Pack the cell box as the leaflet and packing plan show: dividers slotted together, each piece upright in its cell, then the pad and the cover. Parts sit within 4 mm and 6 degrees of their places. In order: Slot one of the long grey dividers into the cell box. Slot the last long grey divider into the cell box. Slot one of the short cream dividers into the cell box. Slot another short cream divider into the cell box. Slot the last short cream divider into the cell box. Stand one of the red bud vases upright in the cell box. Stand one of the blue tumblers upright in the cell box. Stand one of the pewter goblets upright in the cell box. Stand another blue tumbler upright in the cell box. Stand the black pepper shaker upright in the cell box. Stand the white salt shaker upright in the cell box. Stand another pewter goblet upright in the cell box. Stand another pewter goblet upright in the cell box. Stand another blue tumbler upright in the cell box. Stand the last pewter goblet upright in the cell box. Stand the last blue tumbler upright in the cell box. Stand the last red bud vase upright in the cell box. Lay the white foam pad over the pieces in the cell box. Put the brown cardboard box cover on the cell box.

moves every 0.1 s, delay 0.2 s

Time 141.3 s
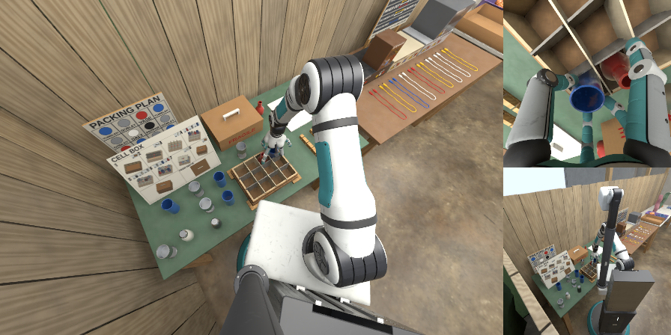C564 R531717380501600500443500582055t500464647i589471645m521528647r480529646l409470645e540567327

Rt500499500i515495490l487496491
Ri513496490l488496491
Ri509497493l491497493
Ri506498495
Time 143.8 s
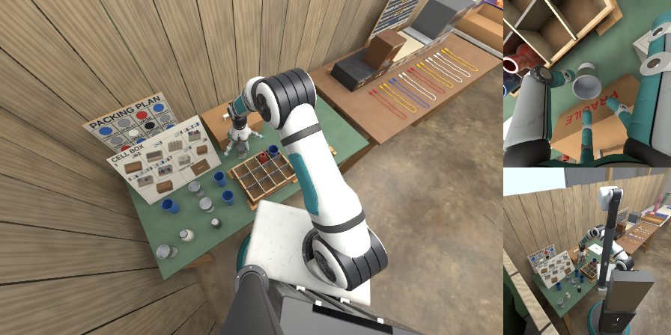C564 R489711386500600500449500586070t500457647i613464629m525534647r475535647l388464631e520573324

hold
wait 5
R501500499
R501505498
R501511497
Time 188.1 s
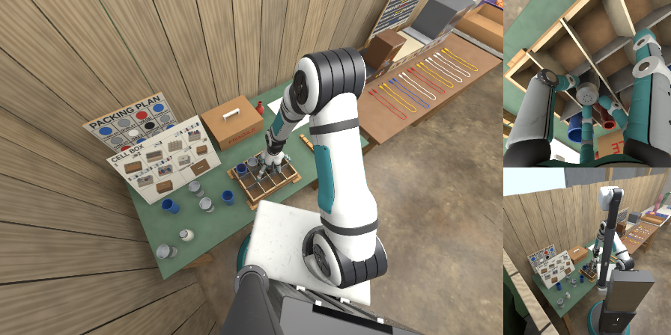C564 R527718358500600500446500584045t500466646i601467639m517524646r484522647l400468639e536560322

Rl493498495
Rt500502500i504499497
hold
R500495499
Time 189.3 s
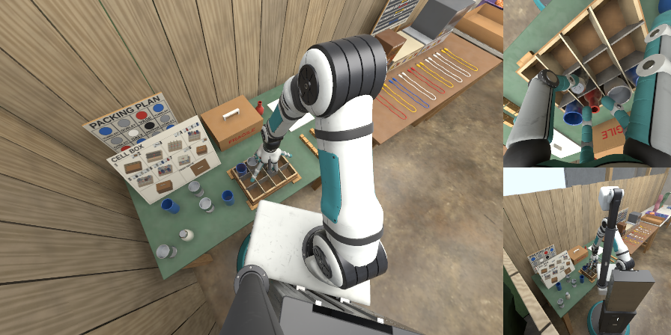C564 R519704353499600500443499582052t500466647i613463629m520527647r480527647l388464630e535550312

R460500470500495500500
R460501471500495501500
R461501473499495501500i500500501l498499498
R461500474499495501500
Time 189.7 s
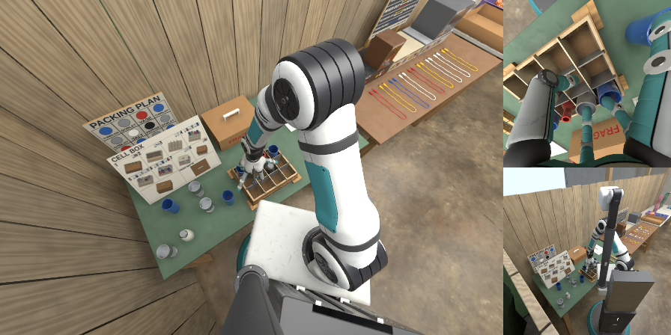C564 R502704341500600501437500578052t500466647i612463629m520528646r480527647l388464630e525548305

R460499474500495501500i500500501
R460499473500495501500l500500499
R459499472500495500500
R460499472500495500500i501500499
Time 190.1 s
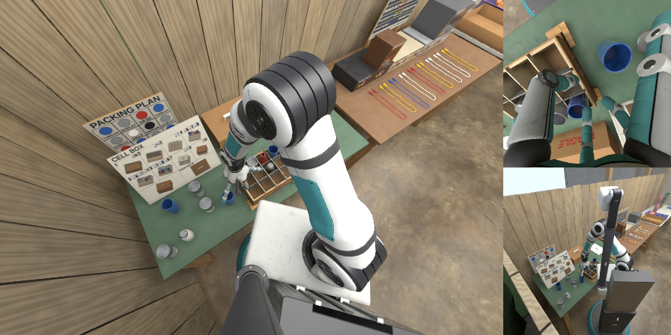C564 R484704330500600501432499573052t500466647i613463629m520528646r480527647l387463629e515548299

R461498471500495501500l497499497
R463497470499495501500l496499496
R466498467499495501500l496499496
R467499464500495501500
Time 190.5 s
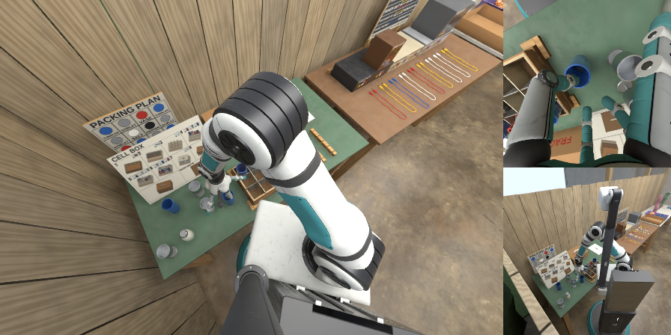C564 R467704319500600501426499568052t500466647i611464631m520528646r480527647l390464632e506550291

R467498462500495501500
R466498462500494500500
R466500464499494500500
R467501464499495501500
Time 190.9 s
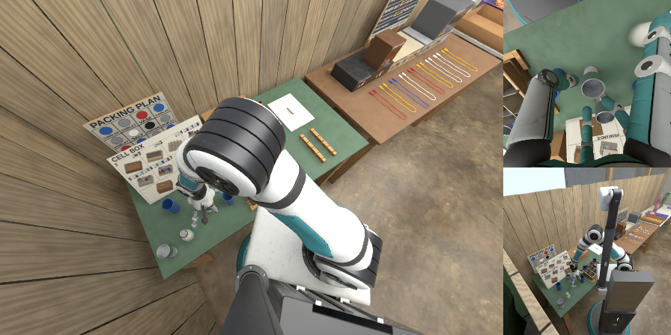C564 R452703303500600501422499562052t500466647i611464631m520528646r480527647l390465632e498551282

R469501463500495501500
R470500462500494501500
R471500462499494500500
R476506469499495500500
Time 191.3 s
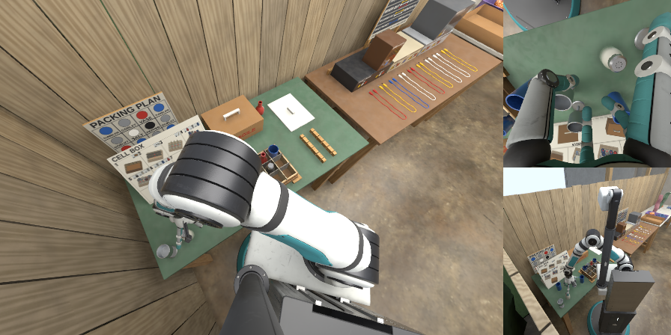C564 R436704285500600501416499554052t500466647i611464631m520528646r480527647l390465632e490555271

R484516482
R493520493
R498516498
R500509500
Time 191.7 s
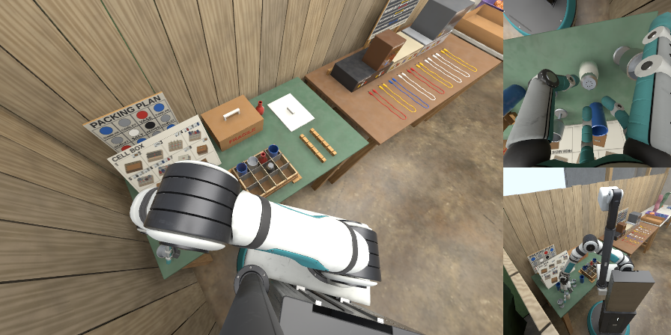C564 R428708277500600500414500550052t500466647i611464631m520528646r480527647l390465632e485560266

R501503500
hold
hold
hold
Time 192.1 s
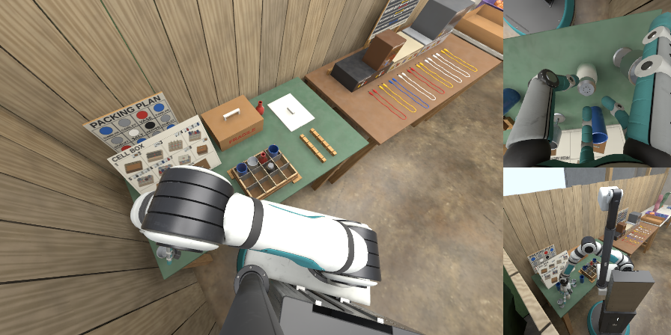C564 R427712276500600500414500550052t500466647i611464631m520528646r480527647l390465632e483563266

hold
hold
R502499502
hold
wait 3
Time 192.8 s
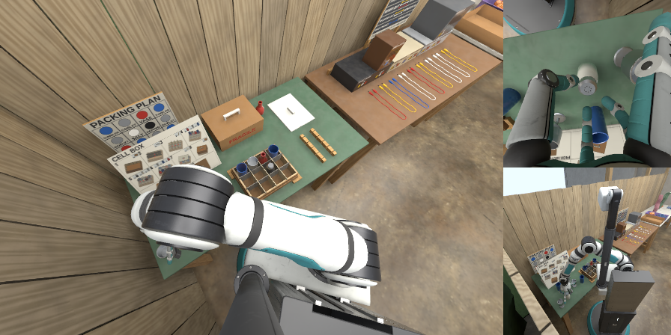C564 R428712277500600500414500550052t500466647i611464631m520528646r480527647l390465632e483563267

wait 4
R501507500
R500514500
R500515500
R500511500
R500506500
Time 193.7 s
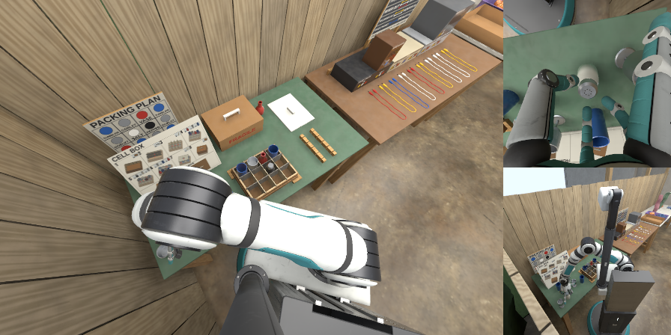C564 R427715277500600500414500550052t500466647i611464631m520528646r480527647l390465632e481566267

hold
hold
Rt500502500m499499500r501498500l497499497
Rt500505500m497496500r503496500
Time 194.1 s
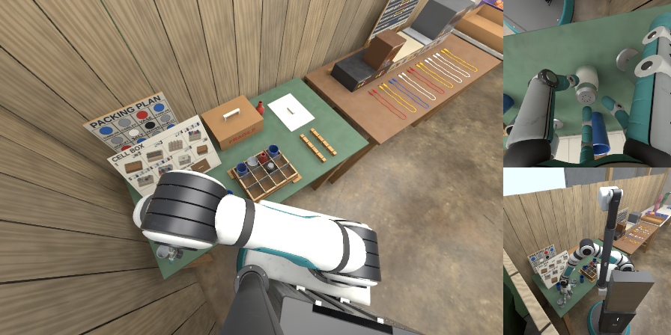C564 R427719276500600500414500550052t500466647i611464631m520528646r480527647l390465632e480568267

Rt500505500r503496500
Rt500505500m497496500r503496500
Rt500505500m497496500r503495500
Rt500505500m497496500r503496500
Rt500501500m497496500r503495500
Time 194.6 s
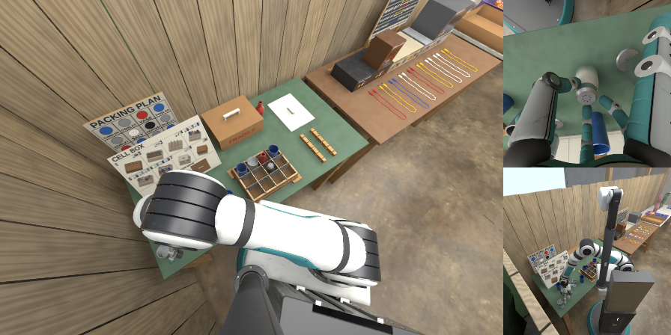C564 R427719276500600500414500550042t500472647i611464631m517524647r483523647l390465632e480568267

Rt500499500m497496500r504495500
Rm497496500r504495500
Rm497496500r504495500
Rm497495500r504495500
